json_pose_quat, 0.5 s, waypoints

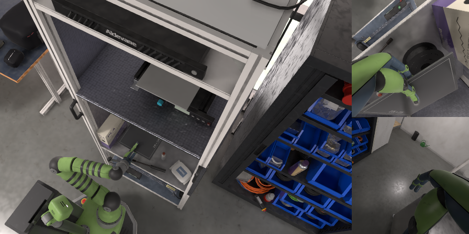R 360 12 458, 0 0 -100, 100 0 0, 118, tips 15 -28 141, 23 110 144, 6 110 144. L 50 582 195, 3 100 4, 3 -4 100, 10, tips 15 -30 147, 23 -54 144, 6 -54 145. Camera 453 82 1891, -15 42 -90, 88 46 7
{"right": {"position": [0.360, 0.012, 0.458], "rotation": [0.000, 0.707, 0.707, -0.001], "gripper": 0.118, "thumb": [0.015, -0.028, 0.141], "index": [0.023, 0.110, 0.144], "middle": [0.006, 0.110, 0.144]}, "left": {"position": [0.050, 0.582, 0.195], "rotation": [0.003, 0.022, 0.693, 0.721], "gripper": 0.010, "thumb": [0.015, -0.030, 0.147], "index": [0.023, -0.054, 0.144], "middle": [0.006, -0.054, 0.145]}}

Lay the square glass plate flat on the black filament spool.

{"left": {"position": [0.010, 0.590, 0.123], "rotation": [-0.002, 0.022, 0.739, 0.673], "gripper": 0.000, "thumb": [0.016, -0.040, 0.147], "index": [0.021, -0.044, 0.140], "middle": [0.005, -0.047, 0.142]}}
